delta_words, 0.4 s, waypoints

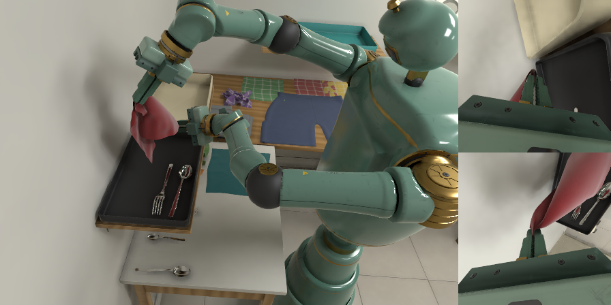R -175 389 592, -59 79 -16, 74 61 29, 3. L -137 617 782, -85 36 38, 18 88 -43, 6. Base. Camera 1028, 4 68 73, 100 -5 0

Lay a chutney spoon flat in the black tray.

R up 12 near 4 tipnear 6 cw 2 tipleft 4 open 1 L right 10 down 4 away 12 tipaway 0 close 1 B500500500
